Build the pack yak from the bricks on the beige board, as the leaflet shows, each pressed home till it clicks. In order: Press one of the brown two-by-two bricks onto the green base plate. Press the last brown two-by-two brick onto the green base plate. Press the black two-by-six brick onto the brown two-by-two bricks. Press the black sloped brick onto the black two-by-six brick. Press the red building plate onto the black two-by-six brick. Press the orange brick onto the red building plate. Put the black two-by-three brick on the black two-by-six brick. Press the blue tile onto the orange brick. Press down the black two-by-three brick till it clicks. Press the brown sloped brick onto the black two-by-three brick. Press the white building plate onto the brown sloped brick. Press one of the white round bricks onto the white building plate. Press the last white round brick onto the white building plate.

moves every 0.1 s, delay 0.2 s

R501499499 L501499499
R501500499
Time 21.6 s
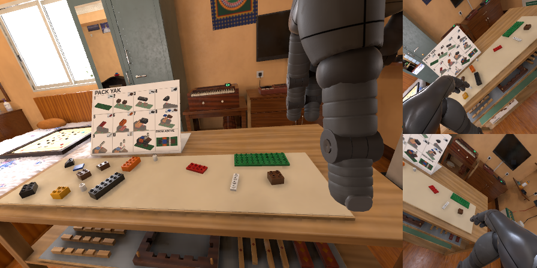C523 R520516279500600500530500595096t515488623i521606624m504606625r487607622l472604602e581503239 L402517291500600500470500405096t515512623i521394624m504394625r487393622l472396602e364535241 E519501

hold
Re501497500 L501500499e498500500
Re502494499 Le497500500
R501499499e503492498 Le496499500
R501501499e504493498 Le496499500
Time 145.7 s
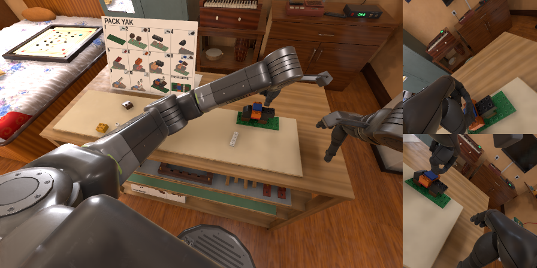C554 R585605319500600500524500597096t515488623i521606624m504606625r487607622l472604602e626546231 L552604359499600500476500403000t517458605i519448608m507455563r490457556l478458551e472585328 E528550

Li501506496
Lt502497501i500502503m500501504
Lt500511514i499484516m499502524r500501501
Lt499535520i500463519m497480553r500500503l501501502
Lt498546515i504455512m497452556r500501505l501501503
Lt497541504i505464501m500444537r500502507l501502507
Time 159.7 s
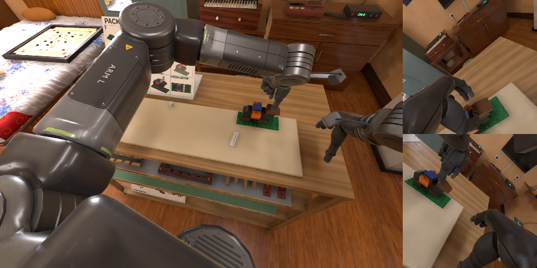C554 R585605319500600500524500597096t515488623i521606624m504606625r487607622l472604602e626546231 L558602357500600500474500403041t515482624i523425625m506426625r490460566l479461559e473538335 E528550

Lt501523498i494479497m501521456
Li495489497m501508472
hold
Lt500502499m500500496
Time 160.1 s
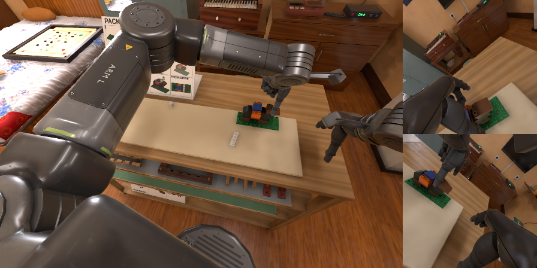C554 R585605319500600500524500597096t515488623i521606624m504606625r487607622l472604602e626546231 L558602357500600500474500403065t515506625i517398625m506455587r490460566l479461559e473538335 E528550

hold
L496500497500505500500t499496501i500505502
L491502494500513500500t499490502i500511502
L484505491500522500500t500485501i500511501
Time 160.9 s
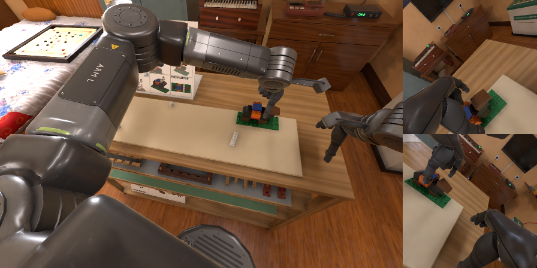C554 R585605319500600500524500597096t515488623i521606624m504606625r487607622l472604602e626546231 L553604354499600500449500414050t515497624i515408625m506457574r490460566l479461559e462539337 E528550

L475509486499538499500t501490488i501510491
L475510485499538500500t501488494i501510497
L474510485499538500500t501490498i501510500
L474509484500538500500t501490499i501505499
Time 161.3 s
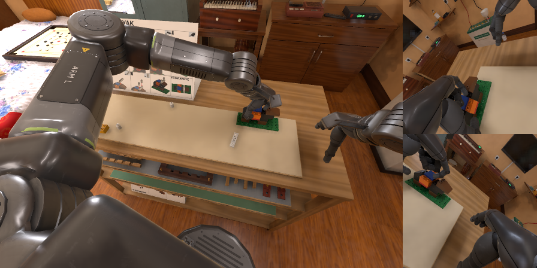C554 R585606319500600500524500597096t515488623i521606624m504606625r487607622l472604602e627546232 L543608349500600501413500450029t516485608i516424608m506457574r490460566l479461559e445541338 E528550

L473509484500538500500t500495500i500503500
L474510485499537500500t500502499i501504498m500500499r500500499l500499500
L476511486499536500500t499506500i500502500m501500500r501500500
L482515489499528500500t501500500i500502500m500500501
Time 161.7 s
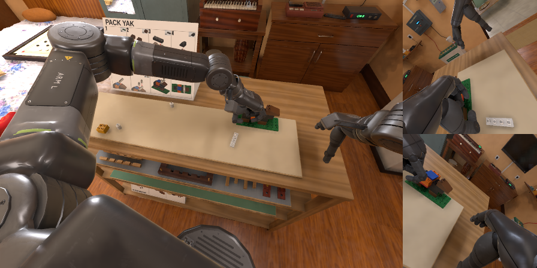C554 R585606319500600500524500597096t515488623i521606624m504606625r487607622l472604602e627546232 L533613343500600502400500500013t517473606i517432608m506457574r490460566l479461559e434546337 E528550

L491521494499516500500m500500501r500500501l500500501
L497520497t501496500
L499512498500502500500t500498499i501503499m500500499
Lt500492497i501508497m500500497r500500497l500500498
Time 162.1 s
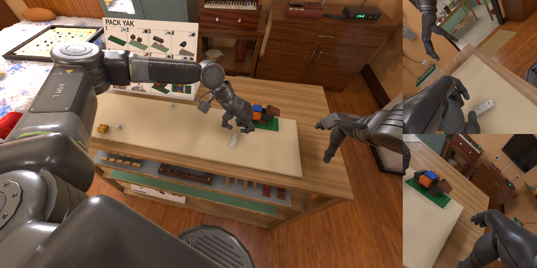C554 R585606319500600500524500597096t515488623i521606624m504606625r487607622l472604602e627546232 L526619339501600501407500537014t517475607i517435608m506457575r491460566l479461559e430554336 E528550

Lt500499500i500501500m500499500r500500499l501500500
Lt500500501i499497501m500500501r500500501
Lr500500502l500500501
Lr500500501
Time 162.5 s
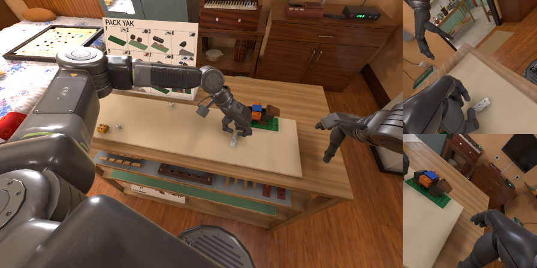C554 R585606319500600500524500597096t515488623i521606624m504606625r487607622l472604602e627546232 L525622339501600500408500539006t518469605i518440606m506457572r490460565l479461559e431556336 E528550

L501499499
hold
hold
hold
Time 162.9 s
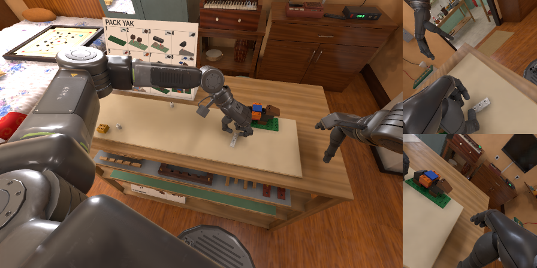C554 R585606319500600500524500597096t515488623i521606624m504606625r487607622l472604602e627546232 L526622339500600500408500539010t518471606i517435607m506457574r490460566l478461560e431556336 E528550

L499507498e501501501
L498515497e502504501
L498520497
L499518499
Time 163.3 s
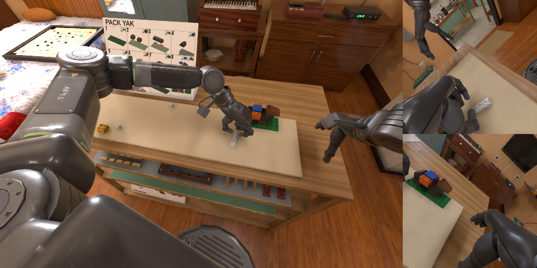C554 R585606319500600500524500597096t515488623i521606624m504606625r487607622l472604602e627546232 L526623339501600501408500538010t518471607i517435607m506457574r490460566l478461560e431556336 E528550

L499514499
L499509499
L499504499
hold
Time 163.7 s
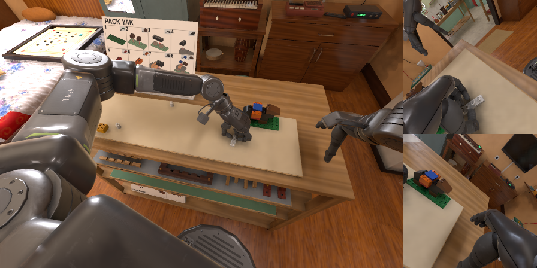C554 R585605319500600500524500597096t515488623i521606624m504606625r487607622l472604602e627546231 L525630338500600500408500539010t518471607i517435607m506457574r490460566l478461560e432558336 E528550

hold
Lt500495500i501504501
hold
Li501505500
Lt500498500i500505500
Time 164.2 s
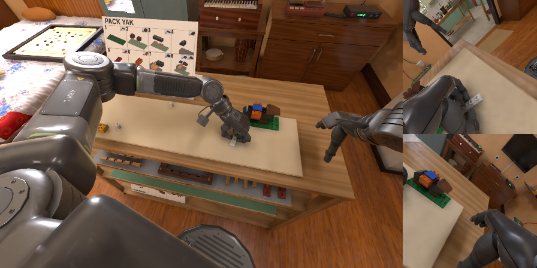C554 R585605319500600500524500597096t515488623i521606624m504606625r487607622l472604602e627546231 L525631338501600500408500539009t518471607i518435607m506457574r490460566l478461560e432559336 E528550

Li500503500
Lt500501499i500502499r500500499
Lt501498498i501504498m500500498r500500497l501500498
Lt501495496i501507496m500500497
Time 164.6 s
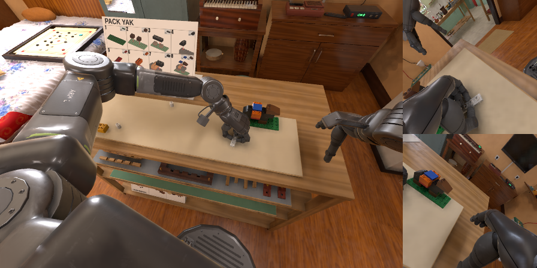C554 R585605319500600500524500597096t515488623i521606624m504606625r487607622l472604602e627546231 L525631338501600500408500539004t517467607i518439608m506457574r490460566l478461560e432559336 E528550

Li501506497m500500497r500500497l501500497
Lt500493497i501508497m500500497r500500497
L500496500m500500497r500500497l501500497
L500492500m500500497r500500497
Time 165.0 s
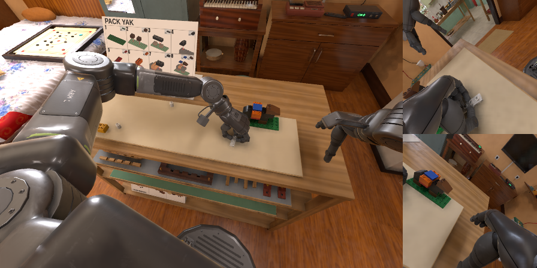C554 R585605319500600500524500597096t515488623i521606624m504606625r487607622l472604602e627546231 L525631338500600500408500539003t518467605i518440607m506457571r490460563l479461558e432559336 E528550

L500487500m500500497r500500497l500500498
L500483500m500500497l500500498
L499479499m500500497r500499497l500500498
L499478498
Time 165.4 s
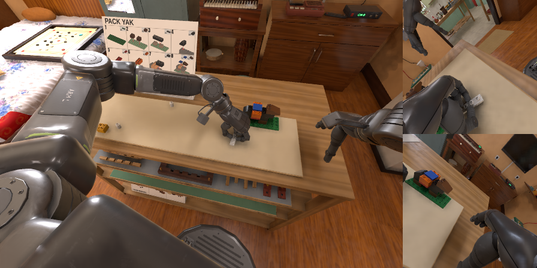C554 R585605319500600500524500597096t515488623i521606624m504606625r487607622l472604602e627546231 L525629338500600500408500539003t518467606i518441608m506457568r490460560l479461555e431558336 E528550

L499484498m500499498l500499498e498491500
L499492499e501493501
Lm500499498r499499499e502497501
hold
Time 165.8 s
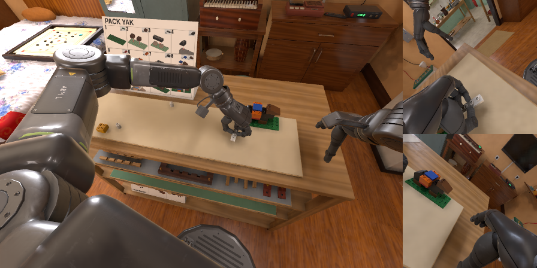C554 R585605319500600500524500597096t515488623i521606624m504606625r487607622l472604602e627546231 L525621338501600501408500539003t518467606i518441608m507456565r490459557l479460552e430555336 E528550

Lr499498499l500499499
L501492500
L505479502500499500500
L517470510499498501500
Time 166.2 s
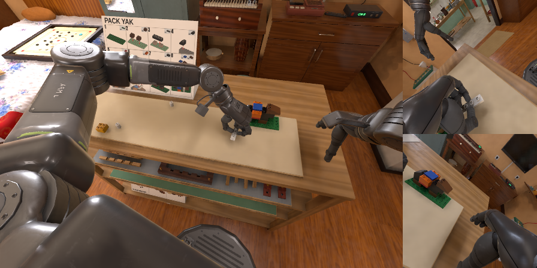C554 R585605318500600500524500597096t515488623i521606624m504606625r487607622l472604602e627546231 L525620338500600500408500539004t518467606i518441608m507455563r490458556l478459551e430553336 E528550

L533470521498496501500
L547475529498494501500e548492507
L554478533498492501500e557493505
L552480531498493501500e558494501
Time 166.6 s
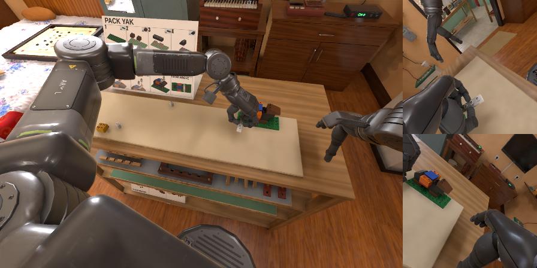C554 R585605319500600500524500597096t515488623i521606624m504606625r487607622l472604602e627546231 L531611342500600499407500536004t518467606i518441608m507455563r490457556l478459551e436550337 E528550

L544483528499494500500
L532491520500495500500
L518505512500497500500
L508511505
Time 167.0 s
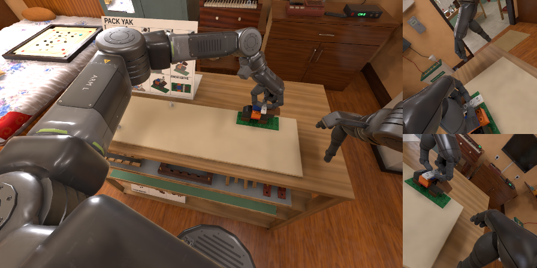C554 R585605318500600500524500597096t515488623i521606624m504606625r487607622l472604602e626546231 L551604355498600496404500527004t518467606i518441608m507455563r490457556l478459551e457548338 E528550

hold
L500501500
hold
hold
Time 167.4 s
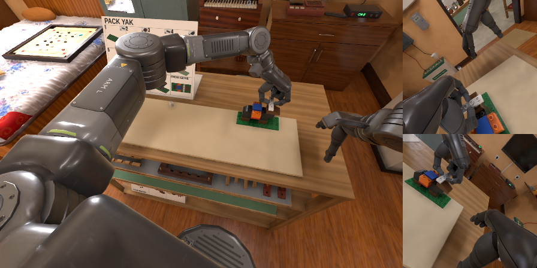C554 R585605318500600500524500597096t515488623i521606624m504606625r487607622l472604602e626546231 L556606358498600495403500525004t518467606i518441608m507455563r490457556l478459551e465551337 E528550

hold
hold
L498500499
hold
L498499499
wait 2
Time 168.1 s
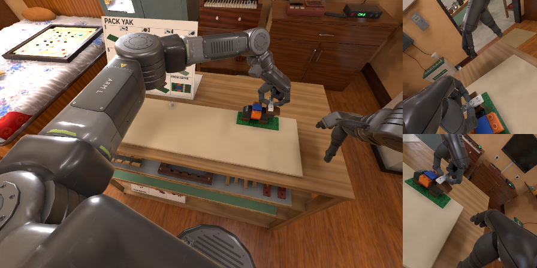C554 R585605318500600500524500597096t515488623i521606624m504606625r487607622l472604602e626546231 L556607358499600495403500525004t518467606i518441608m507455563r490457556l478459551e464551337 E528550

hold
L499500500499500500500
L499501499
L499502499498499501500
L499502499498499501500
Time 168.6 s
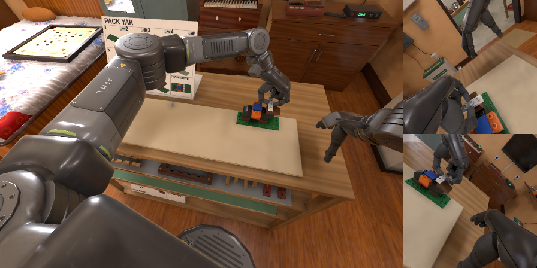C554 R585605318500600500524500597096t515488623i521606624m504606625r487607622l472604602e626546231 L556607358498600495403500525004t518467606i518441608m507455563r490457556l478459551e464551337 E528550

L499503499
L499503499
L499502499
L499502499
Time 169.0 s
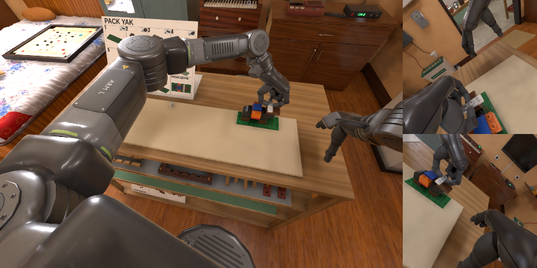C554 R585605318500600500524500597096t515488623i521606624m504606625r487607622l472604602e626546231 L556608358498600493403499524004t518467606i518441608m507455563r490457556l478459551e465552337 E528550

L499502499
hold
hold
L499503499t500494497i502508495
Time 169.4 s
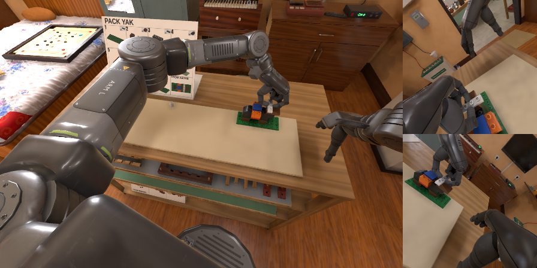C554 R585605318500600500524500597096t515488623i521606624m504606625r487607622l472604602e627546231 L556609358498600493403500524004t518467606i518440608m507455563r490457556l478459551e465553337 E528550

L499505499
L499507499
L498507499
hold
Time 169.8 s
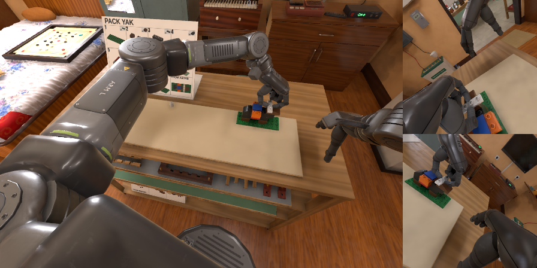C554 R585605319500600500524500597096t515488623i521606624m504606625r487607622l472604602e627546231 L556610358498600493403500524004t518467606i519441607m507455563r490457556l478459551e465553337 E528550

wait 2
L499502499t500497499i500504498
L499499499t500500501i500501500
L499498499t500501500i500499500
L499497499t500502500i500498500
Lt500503500i500497500
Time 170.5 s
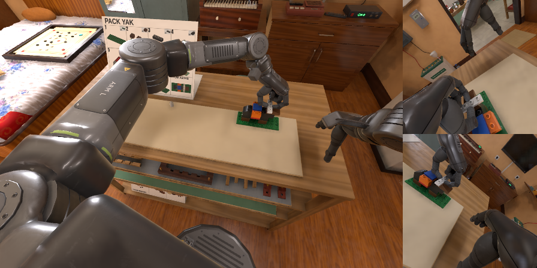C554 R585605319500600500524500597096t515488623i521606624m504606625r487607622l472604602e627546231 L556610358498600493403499524004t518467606i519440607m507455563r490457556l478459551e465553337 E528550

Lt500503500i500497500
Li500497500m500501502r500501502l500501501
L498496500t500502500i499498500m500501506r500501504l500501503
L495486501m500502507l501502507e497491501
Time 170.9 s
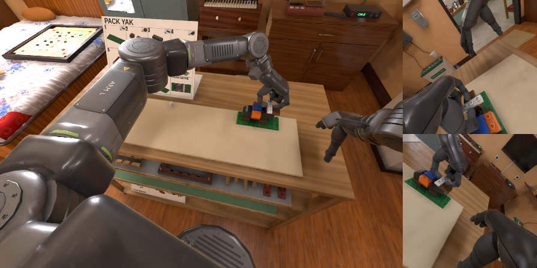C554 R585605318500600500524500597096t515488623i521606624m504606625r487607622l472604602e626546231 L556610358498600493403499524008t518470606i519437607m507455563r490457556l478459551e465553337 E528550

L488477503t500502500i499498500m500501507r500501506e491486502
L469484509501501499500m500500505l501500503e473491504
L449498514501503499500m500499504r500501504l500500502e458500504
L436508518501503499500r500501503l500500502e449506502
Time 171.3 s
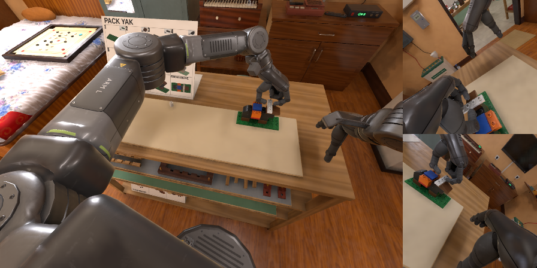C554 R585605318500600500524500597096t515488623i521606624m504606625r487607622l472604602e626546231 L554605358497600493403499524011t518472606i518435607m507458570r490459561l479461556e463550337 E528550

L434509519501503499500r500500502e450507499
L435509518501503500500e453507496
L436510517501503500500r500500501e457507494
L435511517501503500500e458507491
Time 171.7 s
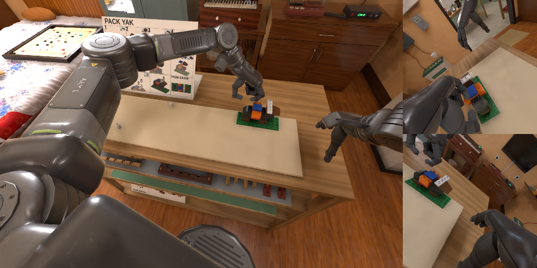C554 R585605319500600500524500597096t515488623i521606624m504606625r487607622l472604602e627546231 L532607365499600495404500527013t518473606i518434607m507457574r490460565l478461559e444551338 E528550

L434511518502502500500e461507490
L432511518501502500500e464506489
L432509518501503500500e468504488
L433509517501503500500e472504488
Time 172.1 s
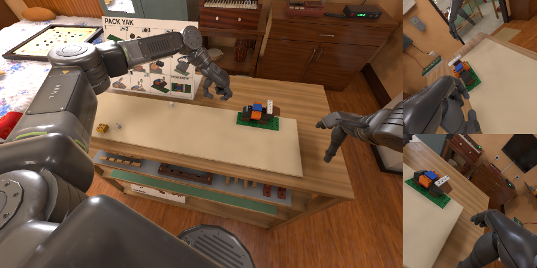C554 R585605319500600500524500597096t515488623i521606624m504606625r487607622l472604602e627546231 L507611372499600497405500531013t518473606i518434607m507457574r490460566l478461559e427554335 E528550

L436508516502503500500e476504489
L438508515502503500500e481504491
L444508514e488504495
L460511511501502500500
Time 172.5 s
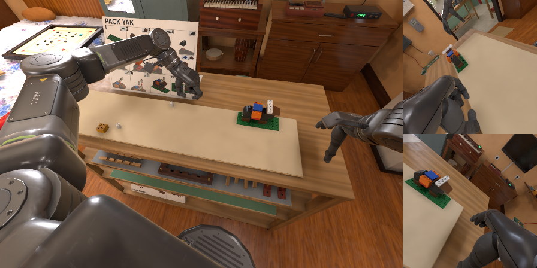C554 R585605319500600500524500597096t515488623i521606624m504606625r487607622l472604602e627546231 L480615380500600499406500534013t518473606i517434607m507457574r490460566l478461559e415556330 E528550

L478515505
L492511501
hold
hold
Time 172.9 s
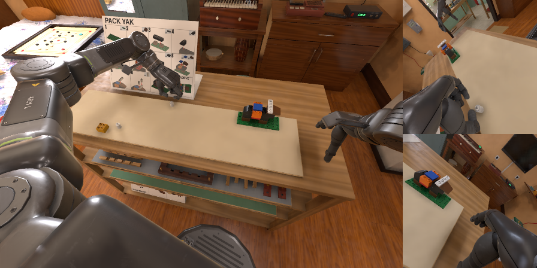C554 R585605319500600500524500597096t515488623i521606624m504606625r487607622l472604602e627546231 L463620384501600500407501537013t518473606i517434607m507457574r490460566l478461559e412557328 E528550

hold
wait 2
L502498499
L502498498
hold
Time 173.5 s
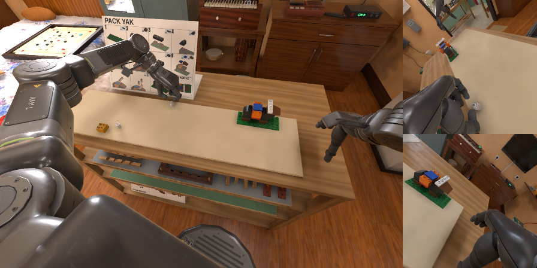C554 R585605319500600500524500597096t515488623i521606624m504606625r487607622l472604602e627546231 L463621384500600500407500537013t518473606i517434607m507457574r490460566l478461559e412558328 E528550

hold
hold
L500506499
L500513499
L500516499
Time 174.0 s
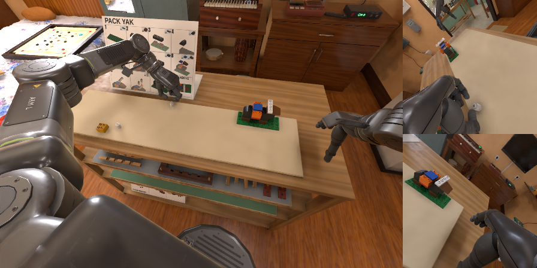C554 R585605319500600500524500597096t515488623i521606624m504606625r487607622l472604602e627546231 L463621384500600500407500537013t518473606i518434607m507457574r490460566l478461559e412558328 E528550

L501514499500499500500
L501511498
L500507498
L500503498
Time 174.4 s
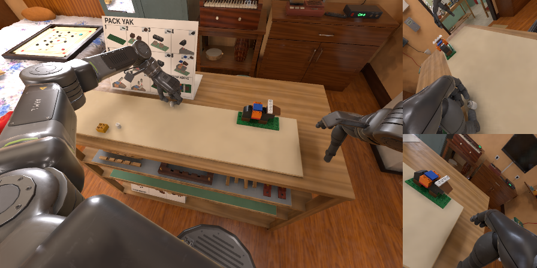C554 R585605319500600500524500597096t515488623i521606624m504606625r487607622l472604602e627546231 L463627384500600500407500537013t518473606i517434607m507457574r490460566l478461559e413561329 E528550

hold
hold
Lt500498501i500502501
Lt500495501i501504501
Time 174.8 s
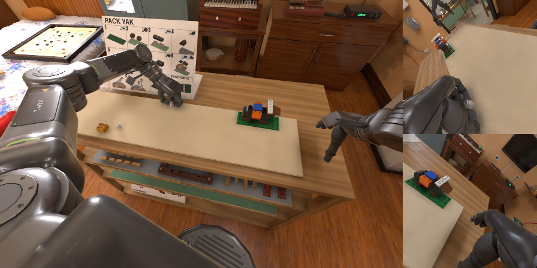C554 R585605319500600500524500597096t515488623i521606624m504606625r487607622l472604602e627546231 L463629384500600500407500536013t518473606i518434607m507457574r490460566l478461559e413562328 E528550

Li501505500
Li501505500
Lt500498500i500505500
Li500505500
Lt500502499i500501499
